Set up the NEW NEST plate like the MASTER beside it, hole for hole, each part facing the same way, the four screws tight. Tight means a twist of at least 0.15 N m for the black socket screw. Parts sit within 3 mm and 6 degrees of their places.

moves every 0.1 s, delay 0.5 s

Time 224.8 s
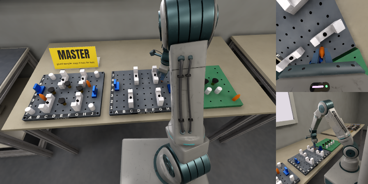C555 R537653378500600500544500590017e522536312 E499554

R501502500
R500504500
R500505500
R500506500
R500506500
R500506500
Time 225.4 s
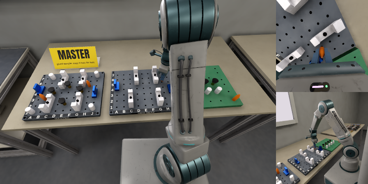C555 R537653378500600500544500590017e522536312 E499554

R501505500
R501505500e496503504
R500505500
hold
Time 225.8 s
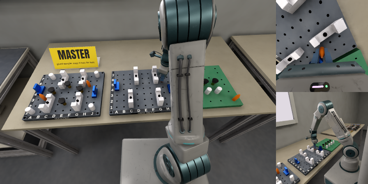C555 R537655378500600500544500590017e522537314 E499554

hold
R500502500500500500515
R500502500500500500509
R500501500
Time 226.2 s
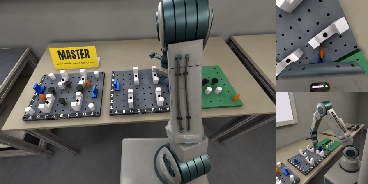C555 R537657378500600500544500590017e522538315 E499554

hold
R500496500
R500487500
R503476499
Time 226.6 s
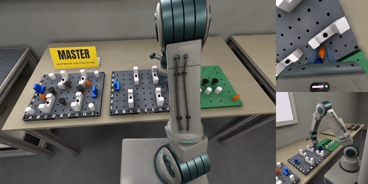C555 R537658377500600500544500590026e521538316 E499554

R513467495
R526465491500500500506
R543472486
R554482482
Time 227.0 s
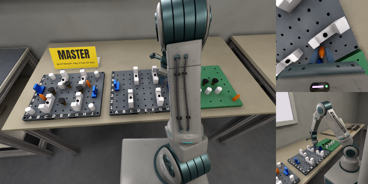C555 R537657377500600500544500590026e521538315 E499554

R560491480499500500497
R561497480
R561499480e518501502
R562500480500500499500
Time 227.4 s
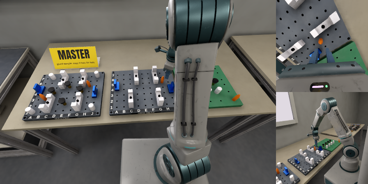C555 R545644375500600501544500590032e525533308 E499554

R561500480
R562500480
R561500480
R560500480
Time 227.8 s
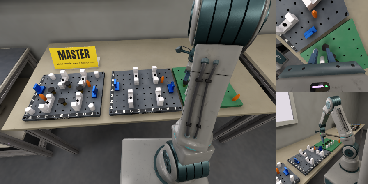C555 R570640367499600500544501590029e534530304 E499554

R560500480
R558501481e526511511
R551502483
R543503486
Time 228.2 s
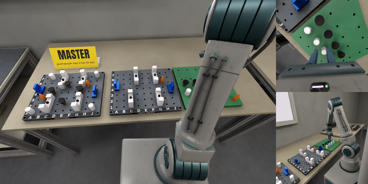C555 R599640357500600500544500590029e546532307 E499554

R535503488
R527504491
R517505494
R510505497
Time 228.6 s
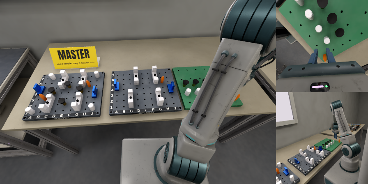C555 R621640350499600500544501590029e555536310 E499554

hold
R501501500
hold
hold
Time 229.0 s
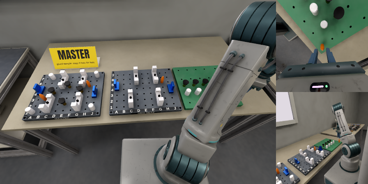C555 R635642345499600500544501590029e564540312 E499554

hold
R499504500
R499510500
R499518500
R500523500
R500525500
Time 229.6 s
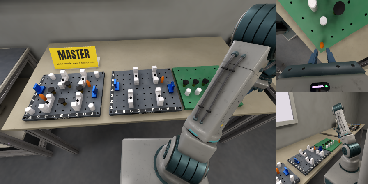C555 R636643345500600500544500590029e566541313 E499554

R500523500e505509509
R500516500e503507508
R500509500
hold
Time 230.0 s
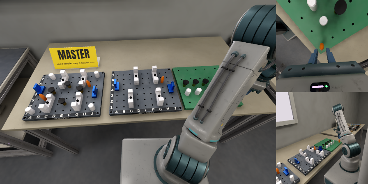C555 R636647345500600500544500590029e567542314 E499554

R500502500500500500471
R500500500
hold
hold
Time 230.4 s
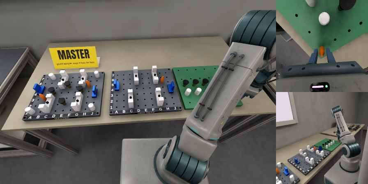C555 R636657345500600500544501590029e570546318 E499554

R499498500
R499488500
R499476500
R493463500
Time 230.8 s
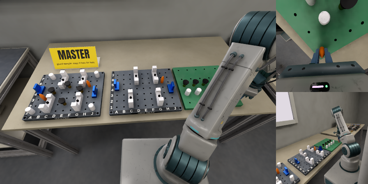C555 R636658345500600500544501590017e570546318 E499554

R482457501
R462463502
R445475503
R435487504e460478474
R432494504e464482474
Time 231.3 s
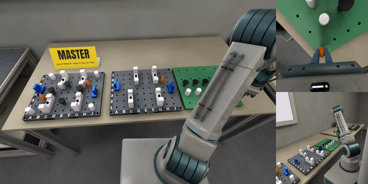C555 R636653345500600500544500590017e569544316 E499554

R432499504e470484473
R433500503e475486472
R432500503
R432500504
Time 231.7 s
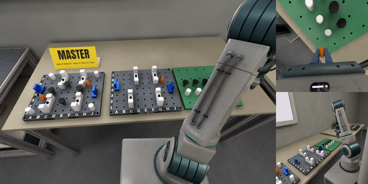C555 R621638346500600500544500590017e556534306 E499554

R432500504
R432500504
R432500504
R432500504
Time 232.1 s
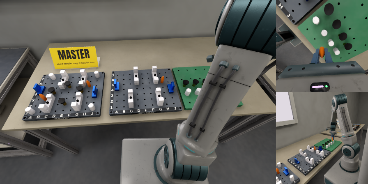C555 R593636347501600500544500590017e543527295 E499554

R433500504
R433500504
R432500504
R432500504
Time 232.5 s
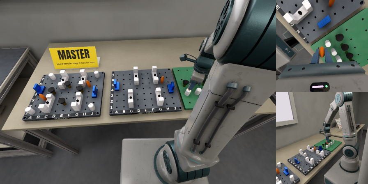C555 R560636349501600500544500590017e536523283 E499554

R432500504
R432500504
R433503504
R436508504e471509516
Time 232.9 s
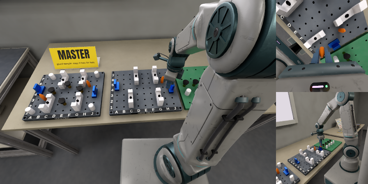C555 R535636350501600500544500590017e533523281 E499554

R444516504500500501500e469511517
R454522503e471512518
R472527502e477511518
R487528501
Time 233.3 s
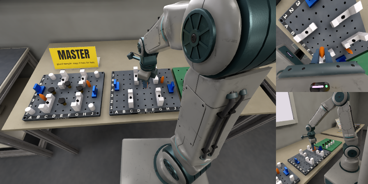C555 R506636352501600500544500590017e526524284 E499554

R496523501
R500515501
R501507500
hold
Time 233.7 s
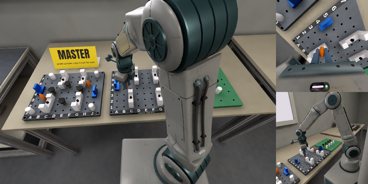C555 R483642353501600500544500590017e513529292 E499554

hold
hold
hold
hold
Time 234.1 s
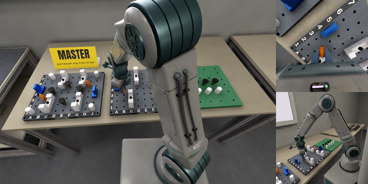C555 R479653354500600500544500590017e508532297 E499554

hold
R500501500
R500502499
R500504499
R500505500
R501505500
R501506500
R500506500
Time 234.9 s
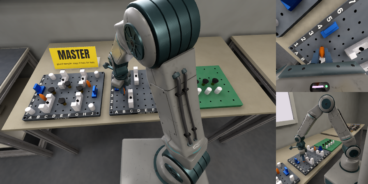C555 R479653354500600500544500590017e508532298 E499554

R500506500
R500505500
R500504500
R500503500
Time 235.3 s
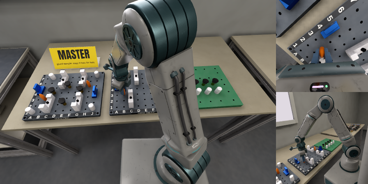C555 R479655353500600500544500590017e507533298 E499554

hold
hold
R500500500
hold
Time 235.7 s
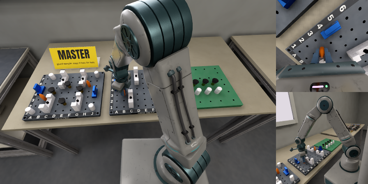C555 R479658353500600500544500590017e506534300 E499554

hold
hold
R500500500500500500515
R500500500500500500509
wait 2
R500498500
R500490500
R501479500
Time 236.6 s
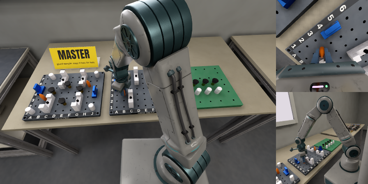C555 R479658353500600500544500590025e506534300 E499554

R502465500
R506456501500500500520
R523458504
R541468507
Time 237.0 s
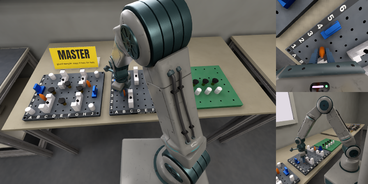C555 R479657353500600500544500590026e506534300 E499554

R555483510
R561494511
R564500511
R564500511
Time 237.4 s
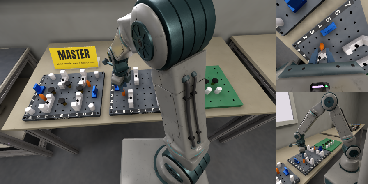C555 R480644354500600500544500590031e512529293 E499554

R564500512
R563500512
R564500511
R563500511
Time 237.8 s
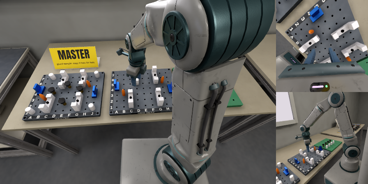C555 R501635357500600500544500590046e522526288 E499554

R563500511e508505516
R560501511
R554502510
R547505508
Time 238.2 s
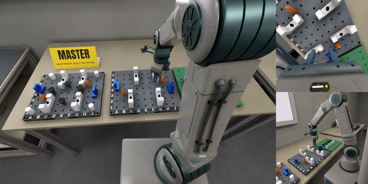C555 R531635363500600500544500590046e530526291 E499554

R534512506
R521517504
R511516503
R504512501
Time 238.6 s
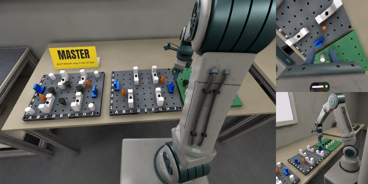C555 R554635367500600500544501590046e533527297 E499554

R501507500
hold
hold
hold
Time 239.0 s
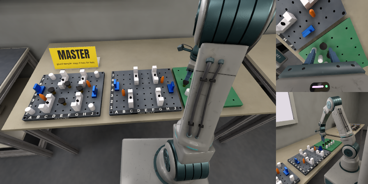C555 R569640369500600499544501590046e537531305 E499554

hold
R500504500
R500508500
R500514501
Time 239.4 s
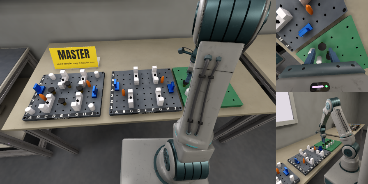C555 R571643370500600500544500590046e538532307 E499554

R500519501
R500520500
R500518500
R500512500
R500507500
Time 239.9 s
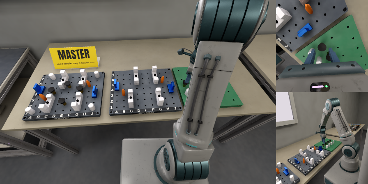C555 R571645370500600500544500590046e538532308 E499554

R500503500
R500501500500501500460
R500500500500501500460
R500500500500500500465
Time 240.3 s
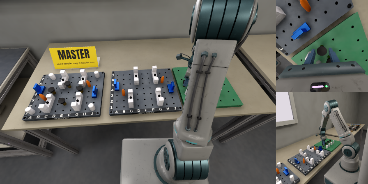C555 R571653370500600499544501590046e539535313 E499554

hold
R500499500
R500490500
R499478500
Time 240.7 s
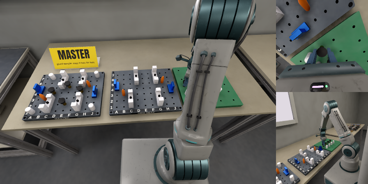C555 R571655370500600500544500590035e539536314 E499554

R495465500
R487458501
R468463502
R451473504
R440485505
R437493506e480497492
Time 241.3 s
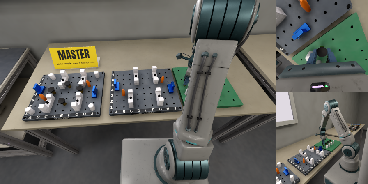C555 R570650370500600500544500590034e538534311 E499554

R437498506e479500497
R436500506
R438505505
R441510505
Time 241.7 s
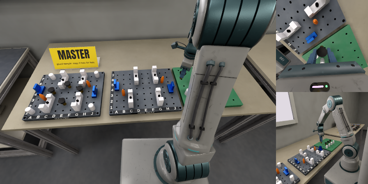C555 R555634371500600500544500590034e532528299 E499554

R450517505
R461522503
R477526502
R490526501
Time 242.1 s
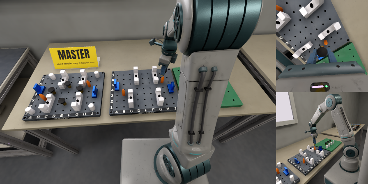C555 R531634374501600500544500590034e526529299 E499554

R497521500
R500513500
R500506500
hold
